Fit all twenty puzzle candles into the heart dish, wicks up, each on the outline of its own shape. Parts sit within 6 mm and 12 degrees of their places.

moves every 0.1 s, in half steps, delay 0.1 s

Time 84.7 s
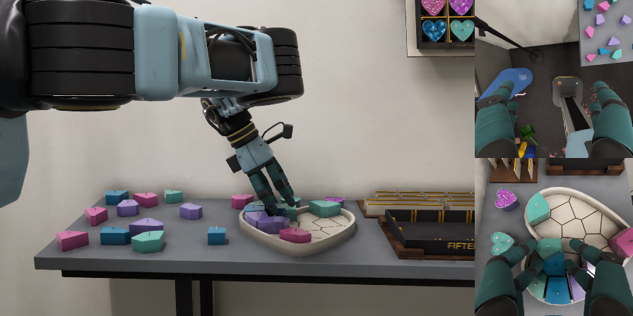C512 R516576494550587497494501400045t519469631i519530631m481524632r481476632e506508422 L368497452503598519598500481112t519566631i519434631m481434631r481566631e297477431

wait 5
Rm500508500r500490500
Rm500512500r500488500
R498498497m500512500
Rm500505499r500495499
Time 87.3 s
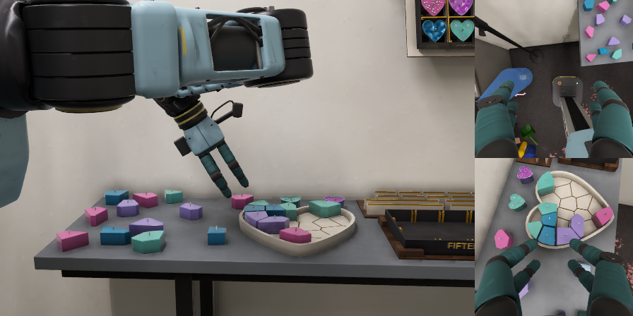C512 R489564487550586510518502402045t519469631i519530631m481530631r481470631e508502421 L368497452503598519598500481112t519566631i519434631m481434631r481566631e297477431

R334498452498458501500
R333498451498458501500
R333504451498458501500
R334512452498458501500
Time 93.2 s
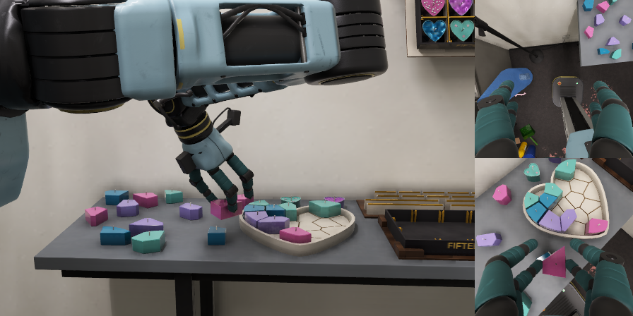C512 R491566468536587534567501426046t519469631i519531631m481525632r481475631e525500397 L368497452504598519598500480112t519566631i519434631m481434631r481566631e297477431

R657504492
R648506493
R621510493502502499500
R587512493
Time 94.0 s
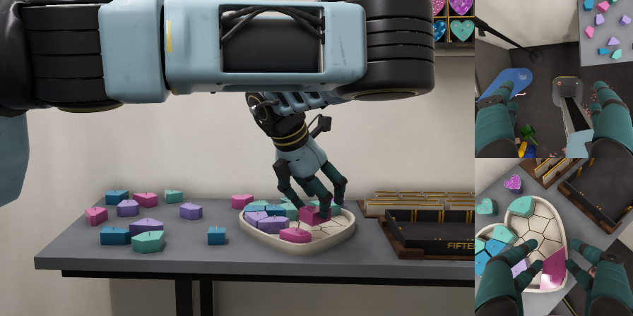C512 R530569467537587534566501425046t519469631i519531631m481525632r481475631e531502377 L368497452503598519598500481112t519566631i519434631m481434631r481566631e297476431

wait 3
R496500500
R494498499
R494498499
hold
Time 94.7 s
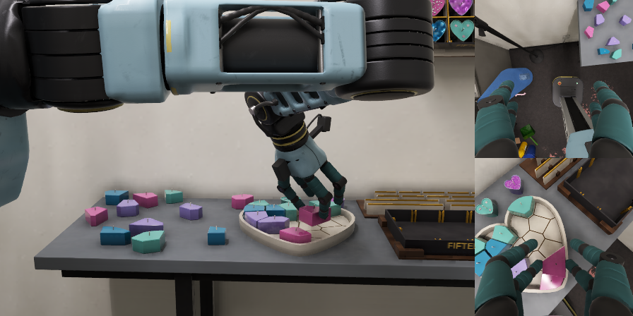C512 R530569467537587534566501425046t519469631i519531631m481525632r481475631e531502377 L368497452503598519598500480112t519566631i519434631m481434631r481566631e297476431

hold
R499508498
R499516498
R501518497
R501516497
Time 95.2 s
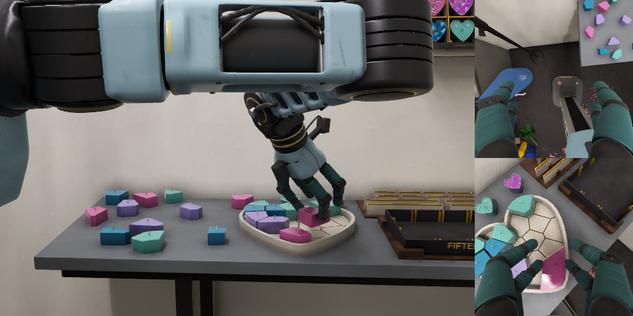C512 R530570467537587534566501425046t519469631i519531631m481525632r481475631e531503378 L368497452503598519598500481112t519566631i519434631m481434631r481566631e297476431

R501514497
R499514498
R497516499
R496520498
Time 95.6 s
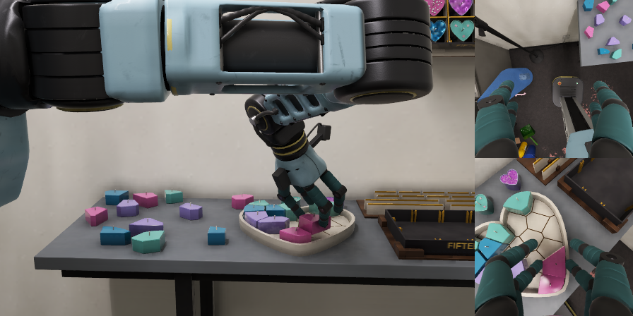C512 R530572467537587534566501425046t519469631i519531631m481525632r481475631e531503378 L368497452503598519598500481112t519566631i519434631m481434631r481566631e297476431

R497522495
R499520491
hold
R499504494
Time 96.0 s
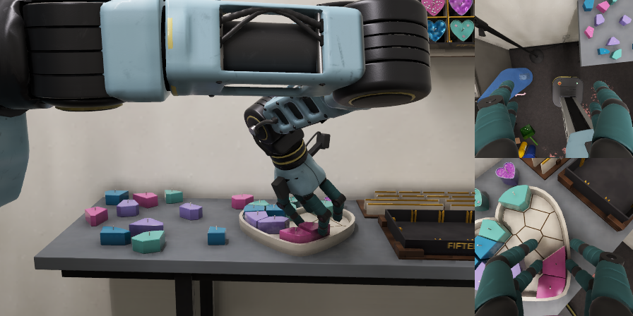C512 R530576467537587534566501425046t519469631i519531631m481525632r481475631e531504379 L368497452503598519598500481112t519566631i519434631m481434631r481566631e297476431

Rm500499499r500501500
Rm500499498
Rm500499497r500502499
Rm500497497r500504498
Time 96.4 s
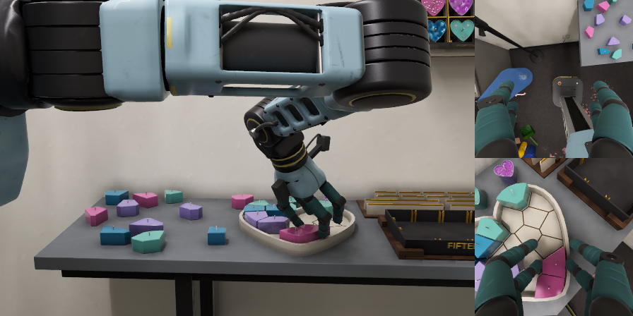C512 R530577466537586534566501425046t519469631i519531631m481525632r481474632e531504378 L368497452503598519598500481112t519566631i519434631m481434631r481566631e297476431

Rm500496498r500506498
Rm500494500r500507498
Rm500502499r500499499
Rm500506499r500494499
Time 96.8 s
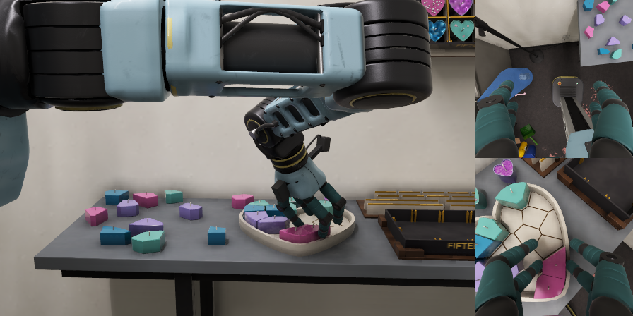C512 R530577466537587534566501425046t519469631i519531631m481525630r481475631e531504378 L368497452503598519598500481112t519566631i519434631m481434631r481566631e297476431

Rm500509498r500490499
Rm500507499r500492500
Rm500501501r500498501
Rm500498502r500502501
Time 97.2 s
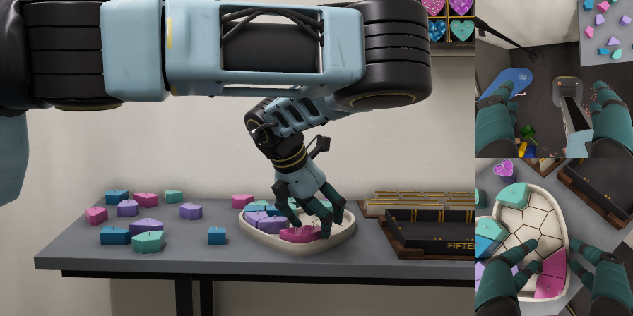C512 R530577466537587534566501425046t519469631i519531631m481533629r481468630e531504378 L368497452503598519598500480112t519566631i519434631m481434631r481566631e297476431

Rm500497502r500503501
hold
hold
Rr500501500
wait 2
R499488498
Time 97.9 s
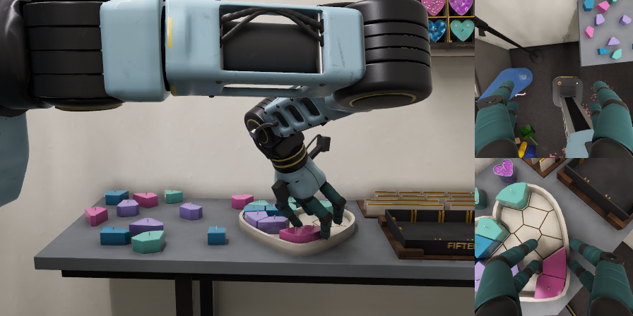C512 R530577466537587534566501425046t519469631i519531631m481530631r481470631e531504378 L368497452503598519598500481112t519566631i519434631m481434631r481566631e297476431

R501476497
R499462498
R494454499
R469450507
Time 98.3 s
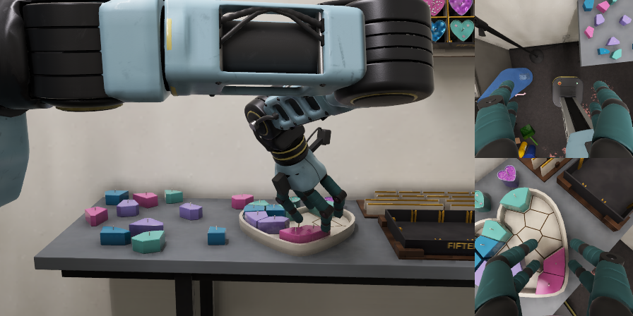C512 R530573466537587534566501425046t519469631i519531631m481530631r481470631e531504377 L368497452503598519598500481112t519566631i519434631m481434631r481566631e297476431

R439454519500496500500e497484533 Le503500501
R402464535499494498500
R378474545499492498500
R357484551500490500500
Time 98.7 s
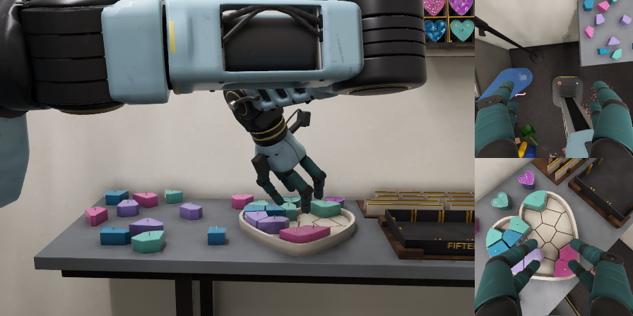C512 R519566470536586535568501426046t519469631i519531631m481530631r481470631e530501381 L368497452503598519598501481112t519566631i519434631m481434631r481566631e297476431

R347490553500488500500
R343494555500488500500e447488620
R340496557500488500500e431488625
R338496558501488502500
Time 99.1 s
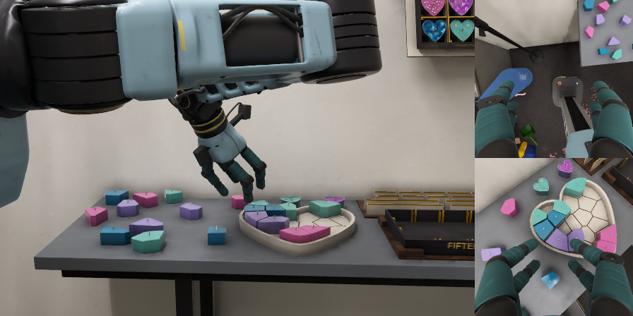C512 R494565479535586537572500431046t519469631i519531631m481530631r481470631e524500400 L368497452503598519598501481112t519566631i519434631m481434631r481566631e297476431

R337496556501488502500
R339498555501488502500
R342502553501488502500
R342502553501488502500
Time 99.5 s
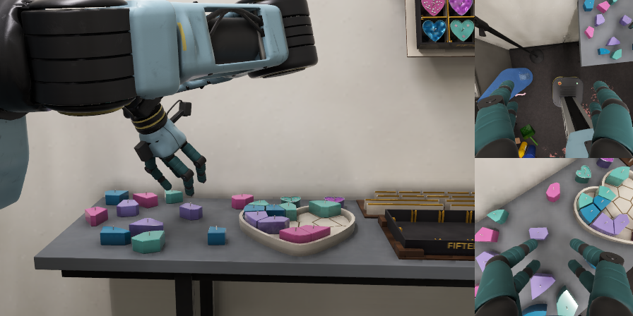C512 R466564489532587539577500436046t519469631i519531631m481530631r481470631e509499419 L368497452503598519598501481112t519566631i519434631m481434631r481566631e298477431

R341504551501486502500
R344508548501486502500
R355516543503488501500
R383528535503490501500
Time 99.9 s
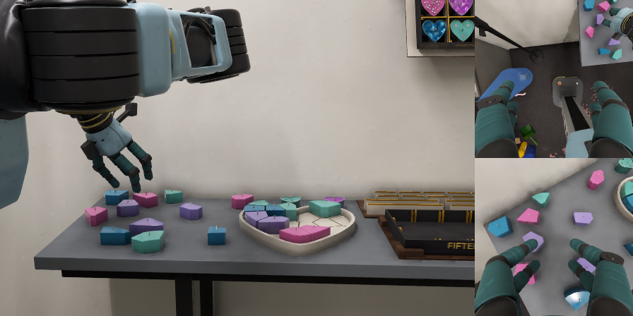C512 R439566498529587540581500441046t519469631i519531631m481530631r481470631e488501433 L368497452503598519598500481112t519566631i519434631m481434631r481566631e298477431

R416538524
R454532512
hold
hold
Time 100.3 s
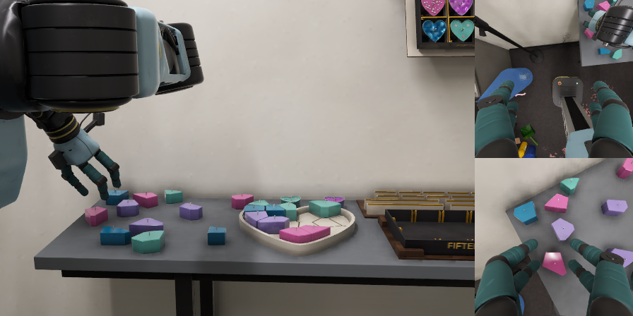C512 R425571502528587541583500444046t519469631i519531631m481530631r481470631e472506437 L367497452504598519598500481112t519566631i519434631m481434631r481566631e298477431

R504502500501498502500
hold
hold
hold
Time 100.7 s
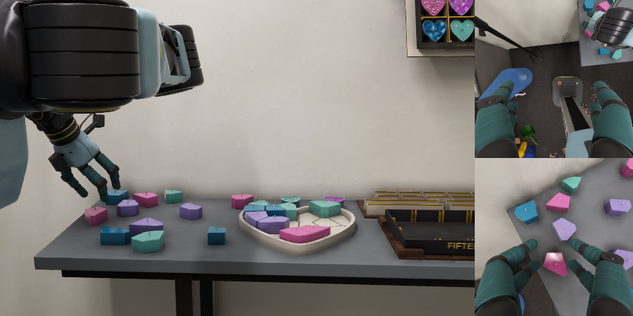C512 R425572502527587542583501445046t519469631i519531631m481530631r481470631e472506437 L368497452504598519598500480112t519566631i519434631m481434631r481566631e297477431

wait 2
R505498497
hold
R505498497
hold
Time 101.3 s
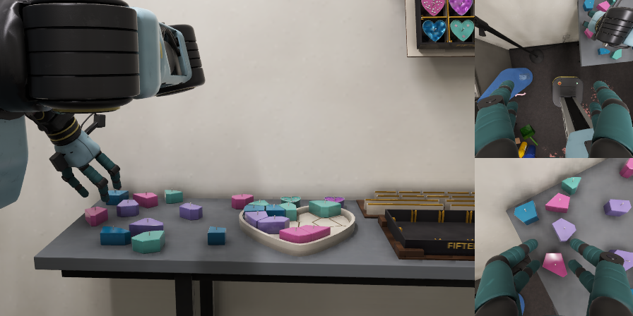C512 R425572502527587542583501445046t519469631i519531631m481530631r481470631e472506437 L368497452504598519598500481112t519566631i519434631m481434631r481566631e297477431

hold
hold
R501518497t500498500i500502500m500503500r500497500
R502536496500498500500
R502544496
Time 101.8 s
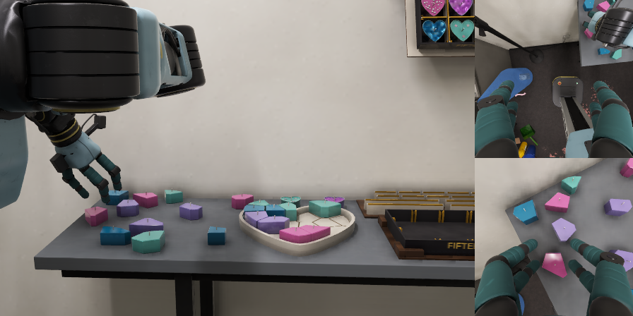C512 R425573502527587542583501445047t519468631i519532631m481531631r481469631e472507437 L368497452504598519598500481112t519566631i519434631m481434631r481566631e297477431

R502538496
R500524496
hold
hold
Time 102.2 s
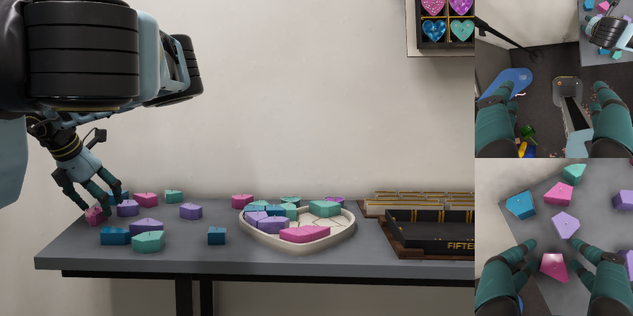C512 R425579502527587542584501445049t519467631i519533631m481533631r481467631e472510437 L368497452504598519598500481112t519566631i519434631m481434631r481566631e297477431

hold
Rm500492500r500507500
hold
hold
Rm500497500
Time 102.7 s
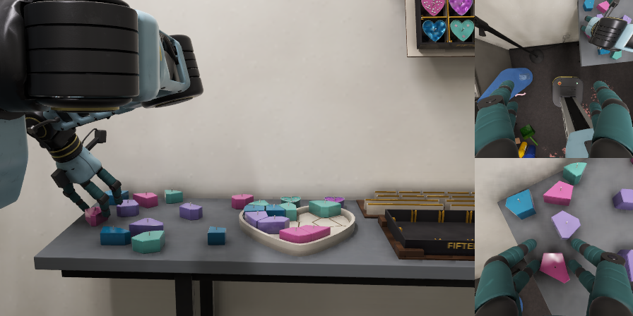C512 R425579502527587542584501445049t519467631i519533631m481528631r481471631e471510437 L368497452504598519598500481112t519566631i519434631m481434631r481566631e297477431

Rm500497500r500504500
Rm500495500r500506499
Rm500493500r500508499
Rm500492500r500509499
Rm500491499r500510498
Rm500490498r500511498
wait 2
R502488499
R503474501
